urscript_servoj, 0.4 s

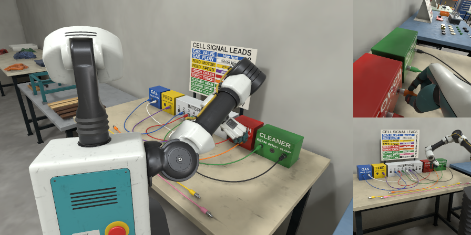R joints -29 132 84 -87 82 -6, 409 -573 59, 23 -44 -87, -89 -45 0, 0, tips 14 37 124, 16 58 126, 7 45 62, -10 43 56, -22 42 51. Torso joints 217. Base. Camera -412 -78 587, 89 -20 -42, -22 -98 1
servoj([-0.4977, 2.2997, 1.4725, -1.5140, 1.4361, -0.1061])
rq_move(255)
set_thumb([0.014, 0.037, 0.124])
set_index([0.016, 0.058, 0.126])
set_middle([0.007, 0.045, 0.062])
set_ring([-0.010, 0.043, 0.056])
set_little([-0.022, 0.042, 0.051])
set_torso([0.217])
set_base([0.000, 0.000, 0.0000])

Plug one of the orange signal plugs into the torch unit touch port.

servoj([-0.5468, 2.3296, 1.3974, -1.4450, 1.4418, -0.1057])
set_thumb([0.020, 0.069, 0.108])
set_index([0.023, 0.025, 0.108])
set_middle([0.007, 0.045, 0.063])
set_little([-0.022, 0.041, 0.052])
